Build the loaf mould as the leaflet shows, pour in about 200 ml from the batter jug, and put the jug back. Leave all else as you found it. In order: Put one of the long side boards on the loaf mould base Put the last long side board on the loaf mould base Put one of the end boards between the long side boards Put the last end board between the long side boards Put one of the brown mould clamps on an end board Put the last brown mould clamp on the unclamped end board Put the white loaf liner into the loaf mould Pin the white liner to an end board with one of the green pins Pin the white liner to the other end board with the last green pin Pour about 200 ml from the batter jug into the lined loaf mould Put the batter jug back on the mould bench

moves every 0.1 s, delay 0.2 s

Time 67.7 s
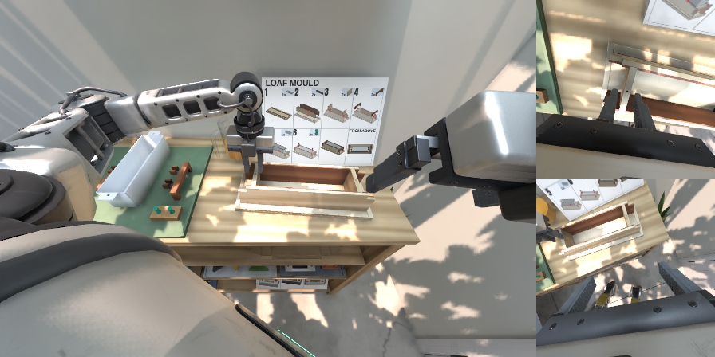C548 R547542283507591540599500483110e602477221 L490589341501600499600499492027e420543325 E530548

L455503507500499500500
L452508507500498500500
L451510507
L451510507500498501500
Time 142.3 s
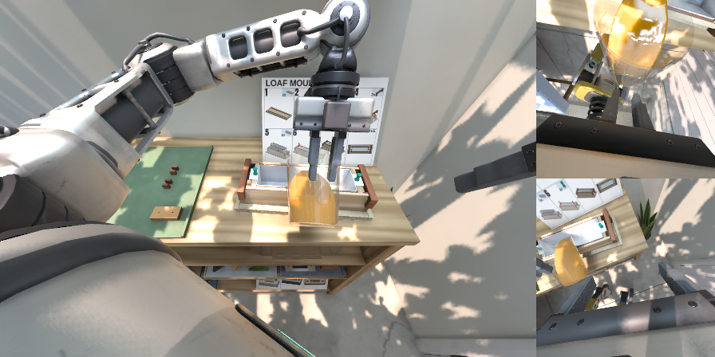C548 R575542283507591540599500483110e615492204 L524558303497587450600499492022e456527335 E530548

L500493506495500500500
L500493505495500501500
L501493505495500501500
L501494505495500500500
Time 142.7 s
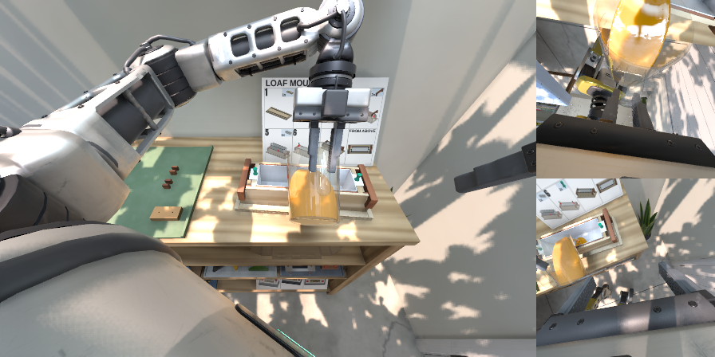C548 R575542283507591540599500483110e615492204 L524556305496583444600499492022e456527335 E530548

L500496504
hold
L500499500
hold
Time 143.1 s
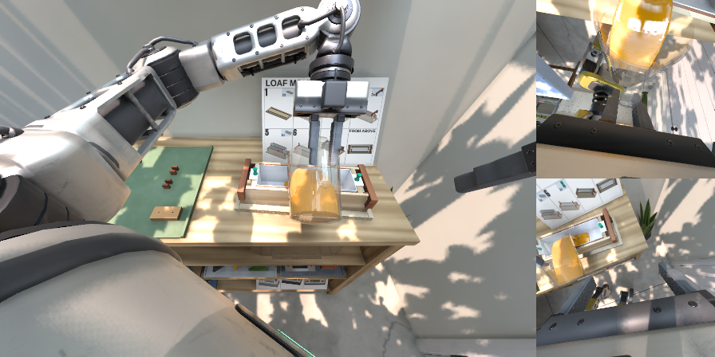C548 R575542283507591540599500483110e615492204 L525553307496579438600499492022e457528335 E530548

hold
hold
L500499500499500500500
hold
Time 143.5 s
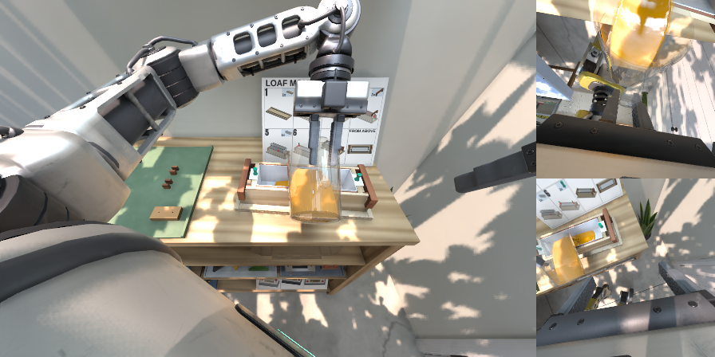C548 R575542283507591540599500483110e615492204 L525554307496579439600499492022e457528335 E530548

hold
hold
hold
hold
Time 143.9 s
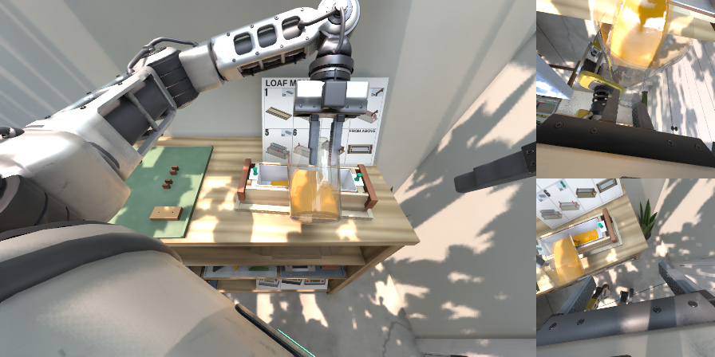C548 R575542283507591540599500483110e615492204 L525554307496578438600499492022e457528335 E530548

hold
hold
hold
hold
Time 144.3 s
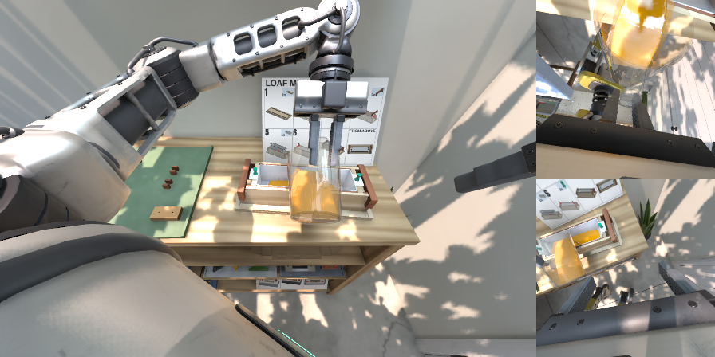C548 R575542283507591540599500483110e615492204 L525554307496578438600499492022e457528335 E530548

hold
hold
hold
hold
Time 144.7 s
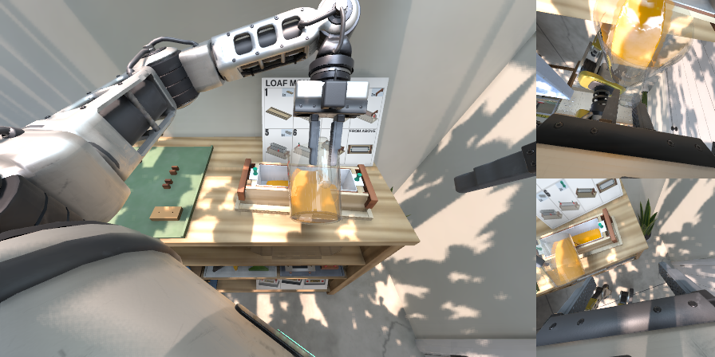C548 R575542283507591540599500483110e615492204 L525554307496578438600499492022e457528335 E530548

hold
hold
hold
hold
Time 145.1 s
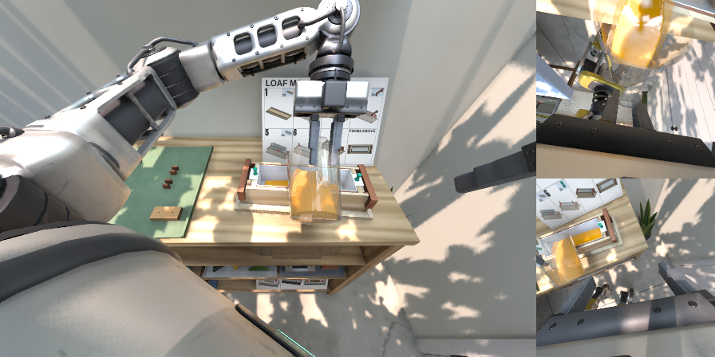C548 R575542283507591540599500483110e615492204 L525554307496578438600499492022e457528335 E530548

hold
hold
hold
hold
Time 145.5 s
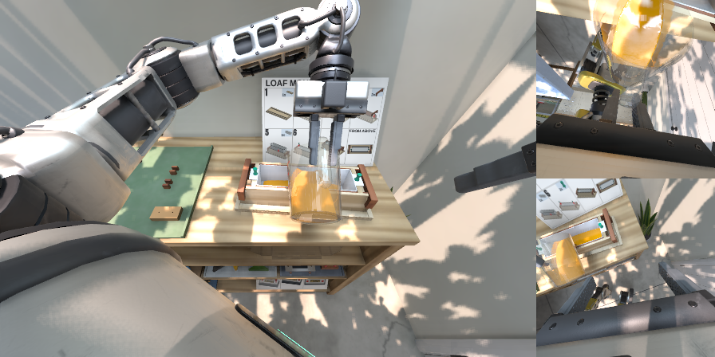C548 R575542283507591540599500483110e615492204 L525554307496578438600499492022e457528335 E530548

hold
hold
hold
L500499499501500500500
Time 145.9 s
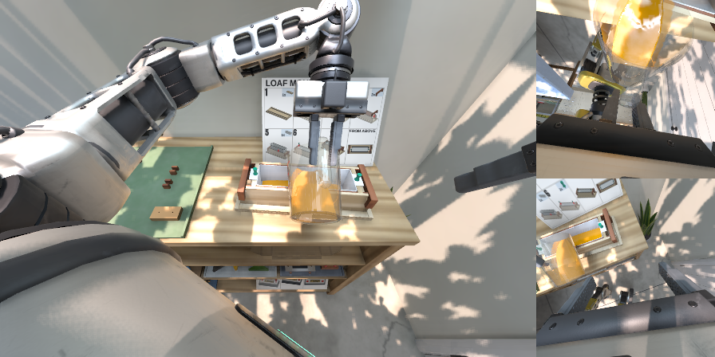C548 R575542283507591540599500483110e615492204 L525554307496578438600499492022e457528335 E530548

L500503496504500500500
L499507492507500499500
L498511488511500499500
L498515485515500499500
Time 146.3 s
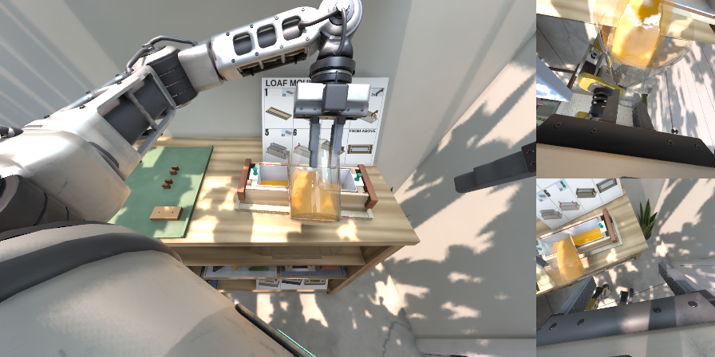C548 R575542283507591540599500483110e615492204 L525555306496581441600499492022e457528335 E530548

L500517484516500499500
L500518485516500499500
L500515487517500499500
L499511489517500498500
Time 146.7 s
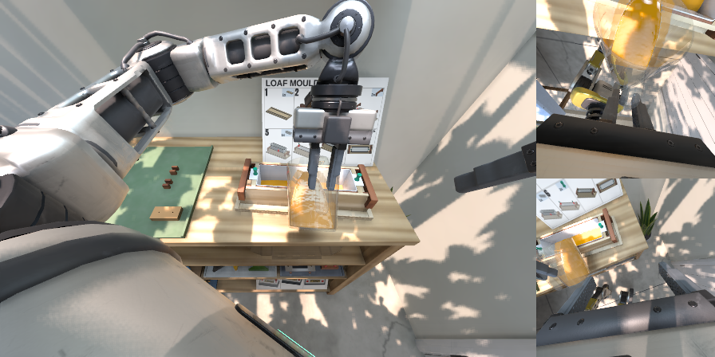C548 R575542283507591540599500483110e615492204 L524562300498592461600499492022e456526335 E530548

L499508490516500498500
L499507491516500499500
L500505493513500499500e511487498
L500503496509500499500
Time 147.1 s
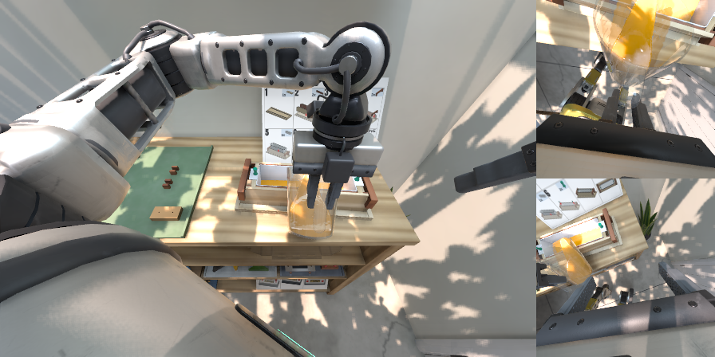C548 R575542283507591540599500483110e615492204 L524567295500599486600498491022e459522334 E530548

L500501499505500500500
L500500499502500500500
L500499500
hold
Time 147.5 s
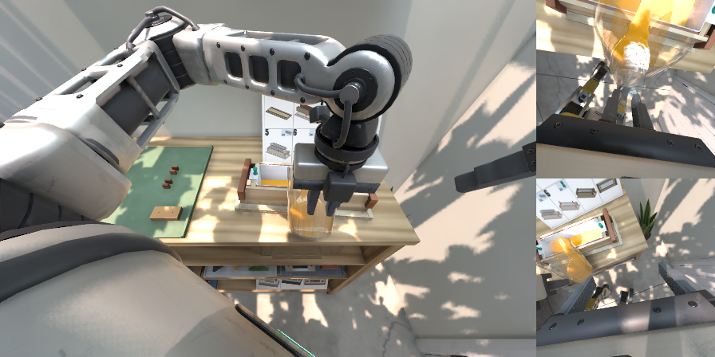C548 R575542283507591540599500483110e615492204 L524569293501600498600499491022e463518334 E530548

hold
L499490499
L498480500501500500500
L493473505503501500500
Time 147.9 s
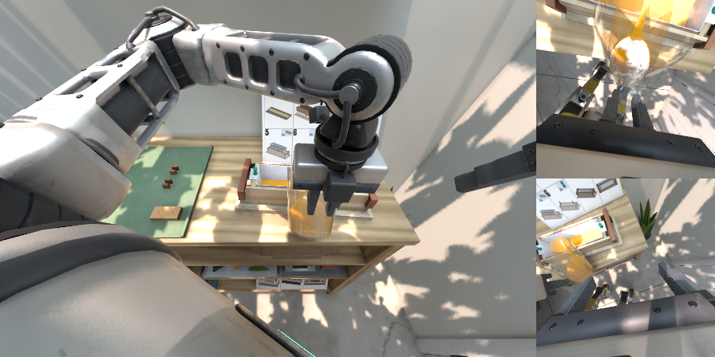C548 R575542283507591540599500483110e615492204 L524568293501600498600499491022e463518334 E530548

L486472512504503499500
L476478521506506499500
L468484529507507499500
L464487532507508498500
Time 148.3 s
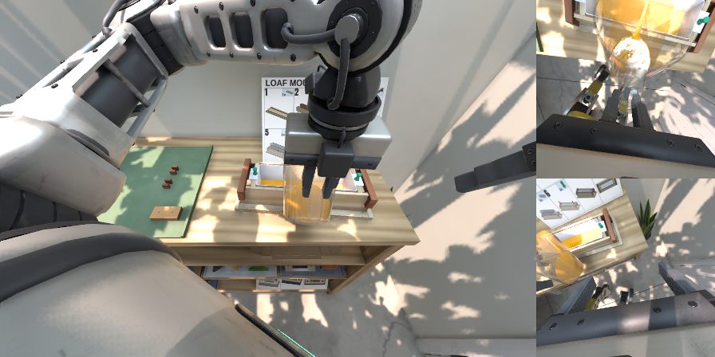C548 R575542283507591540599500483110e615492204 L519557297502600502599498488022e459513333 E530548

L463489532508508498500
L464491532509508498500
L466493532509508499500
L466495533508508498500
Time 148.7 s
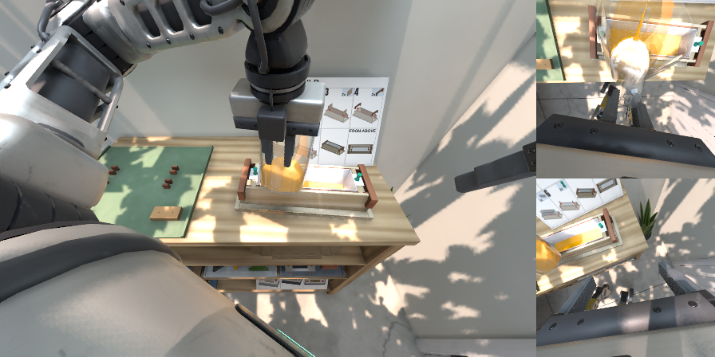C548 R575542283507591540599500483110e615492203 L503552311506599512597497476022e438514332 E530548

L466496534508508498500
L467499536508508498500
L470502538508508497500
L473505538508508497500
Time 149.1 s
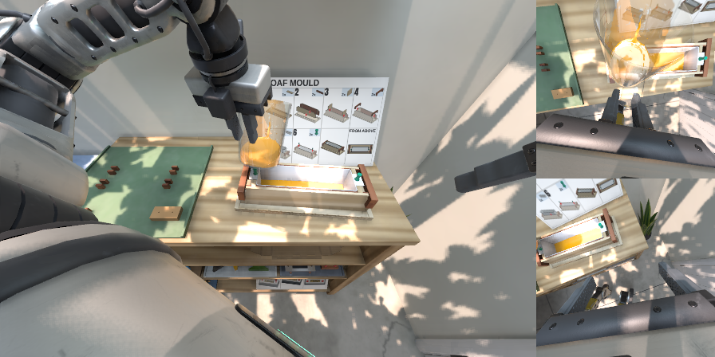C548 R575542283507591540599500483110e615492203 L488551326512597523593498463022e416519324 E530548

L474507538509508497500
L475509539508508496500
L476511539508508496500
L477514539508508496500
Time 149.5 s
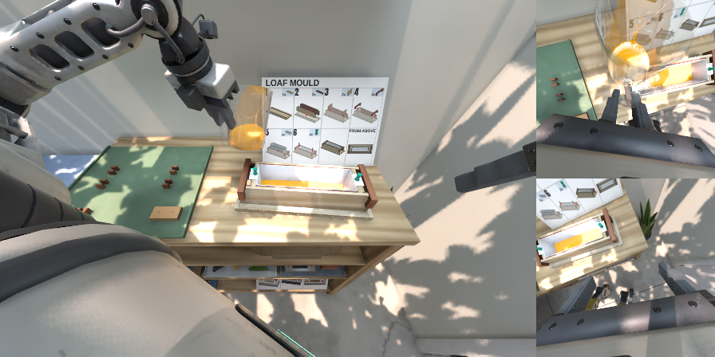C548 R575542283507591540599500483110e615492203 L477553341519593531588498453022e399525311 E530548

L478515538508508496500
L479516538507508495500
L481517538507508495500
L484520536507507496500
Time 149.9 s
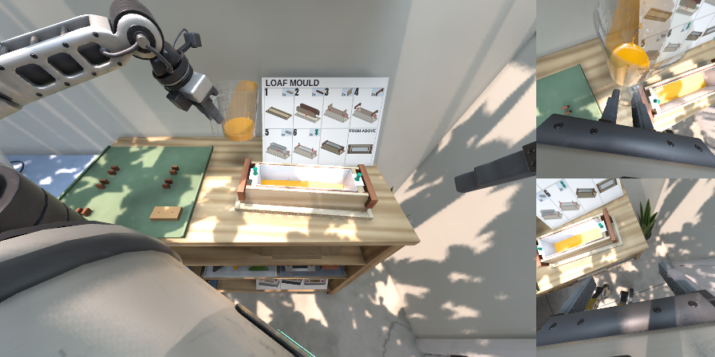C548 R575542283507591540599500483110e615492204 L466561360530588538580498441022e391527301 E530548

L485522532506506496500
L489523524505505497500
L493523518504504497500
L497523512503503497500
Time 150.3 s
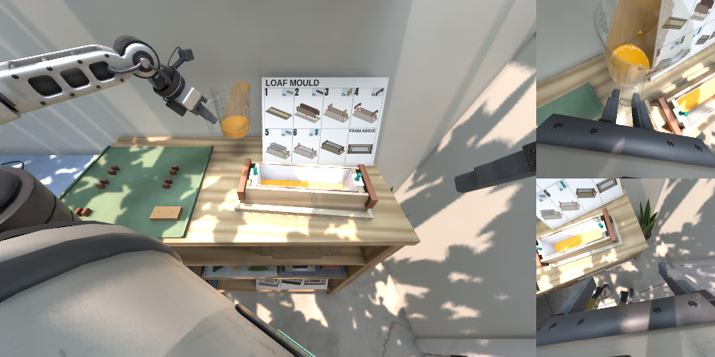C548 R575542283507591540599500483110e615492203 L457570375539583541574499432022e389527298 E530548

L498524508
L499526504
L501526501
L501526500501501499500
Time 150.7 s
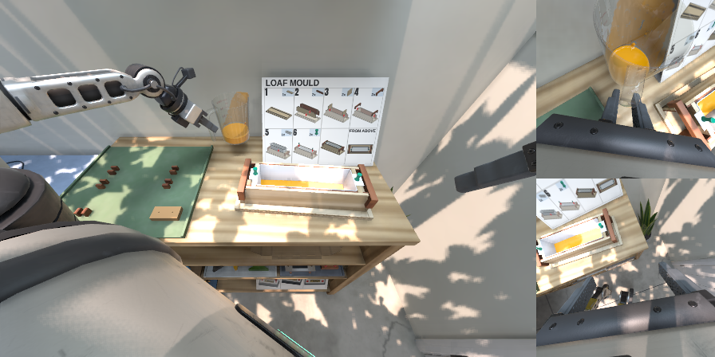C548 R575542283507591540599500483110e615492204 L456582380542581542571500430022e390528299 E530548

L501525500
L501522500
L501517500
L501512499
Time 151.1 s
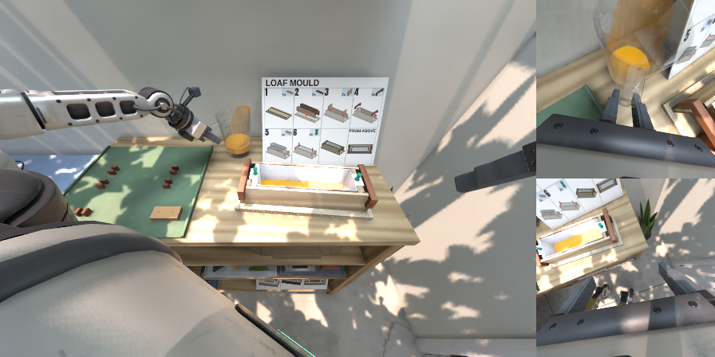C548 R575542283507591540599500483110e615492204 L456594380542580542571500429022e391529301 E530548

L501508499
L500504499
hold
hold
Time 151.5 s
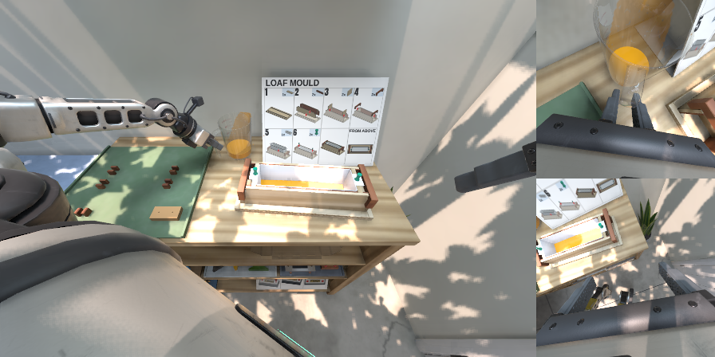C548 R575542283507591540599500483110e615492204 L456599380542580542571500429022e392530303 E530548

hold
hold
L500500500500500500514
L501499500500500500528
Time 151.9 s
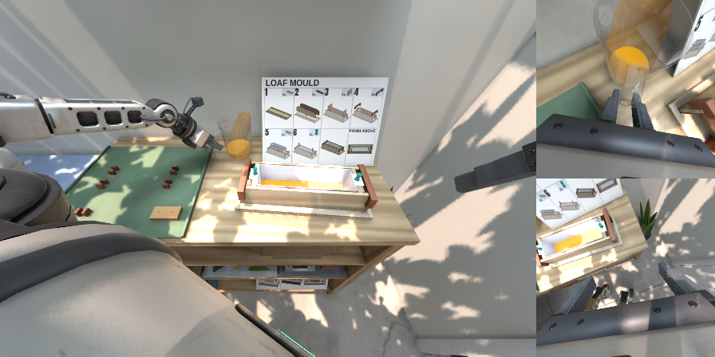C548 R575542283507591540599500483110e615492204 L456599380542580542571500429022e392530303 E530548

hold
hold
hold
L499499499
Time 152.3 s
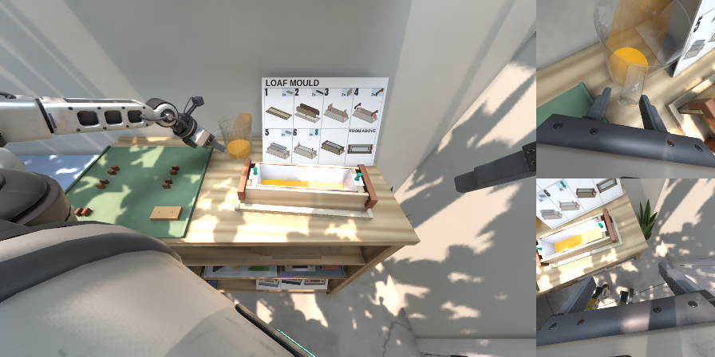C548 R575542283507591540599500483110e615492204 L457599380542580542571500429050e392530303 E530548

L495492494
L490481489
L484470484
L481461482500500500540
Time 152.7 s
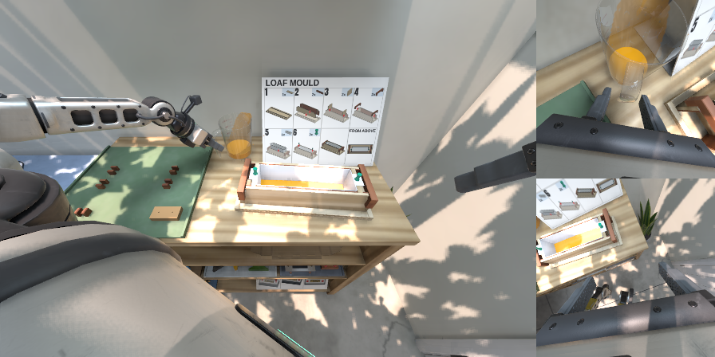C548 R575542283507591540599500483110e615492203 L455596378542580542571500429050e391529301 E530548

L483455484500500500540
L487454487499500500539
L491463491
L494475494
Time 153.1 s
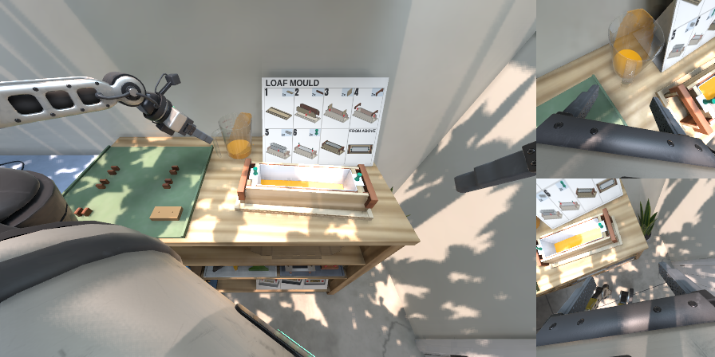C548 R575542283507591540599500483110e615492204 L447579371542580543571500430090e385525290 E530548

L498488498
L500497500
hold
L500500500
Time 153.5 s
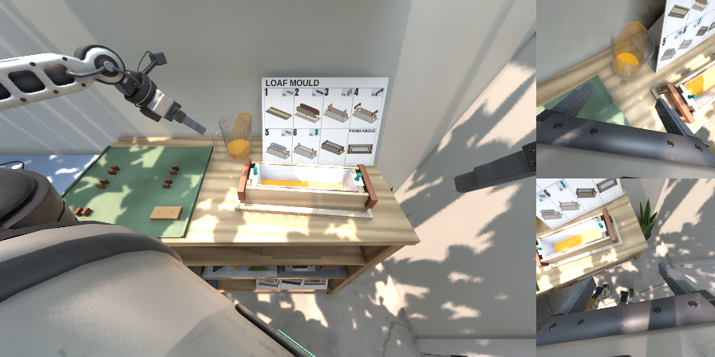C548 R575542283507591540599500483110e615492204 L445569369542580542571500429110e383523285 E530548

hold
hold
hold
hold
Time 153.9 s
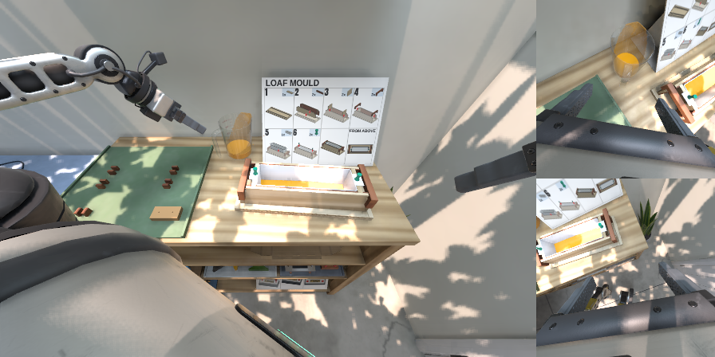C548 R575542283507591540599500483110e615492204 L445569369542580542571500429110e383523285 E530548

hold
hold
hold
hold
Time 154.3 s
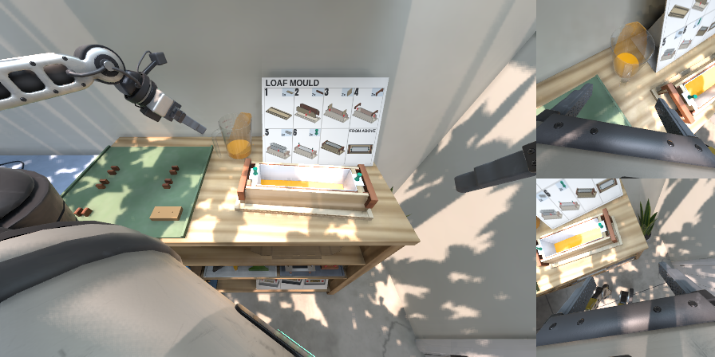C548 R575542283507591540599500483110e615492204 L445569369542580542571500429110e383523285 E530548

hold
hold
hold
hold
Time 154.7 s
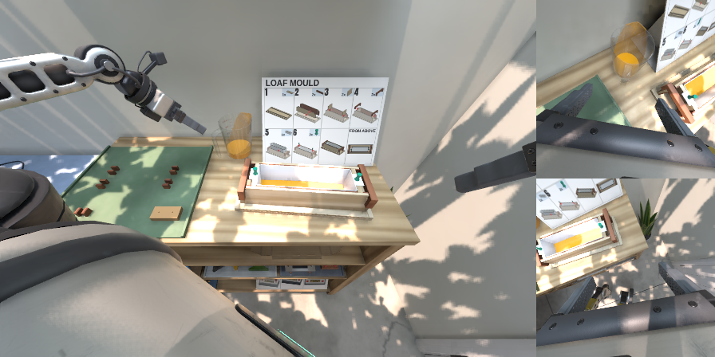C548 R575542283507591540599500483110e615492204 L445569369542580542571500429110e383523285 E530548

hold
hold
hold
hold
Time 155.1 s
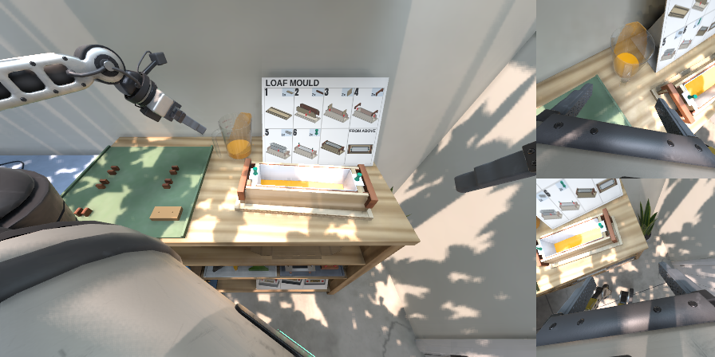C548 R575542283507591540599500483110e615492204 L445569369542580542571500429110e383523285 E530548

done
